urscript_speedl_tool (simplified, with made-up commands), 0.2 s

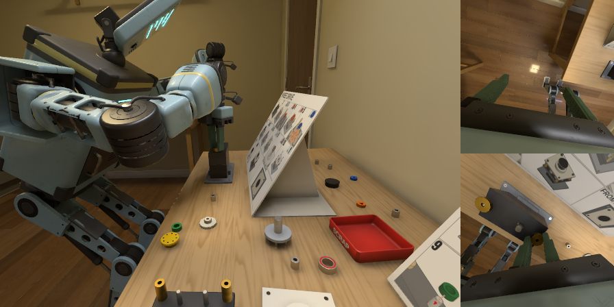R -50 180 647, 0 100 2, 71 1 -70, 23. L -63 49 1125, 0 100 0, -5 0 -100, 110. Base. Camera 297, -1 30 95, 100 5 0

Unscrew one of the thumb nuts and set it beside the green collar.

right: speedl(in_tool([0.000, 0.000, 0.000, 0.02, -0.02, -1.47]), a=5)
right: rq_move(215)
left: speedl(in_tool([0.000, 0.000, 0.000, 0.00, 0.00, 0.00]), a=5)
left: rq_move(0)
set_base([0.000, 0.000, 0.00])
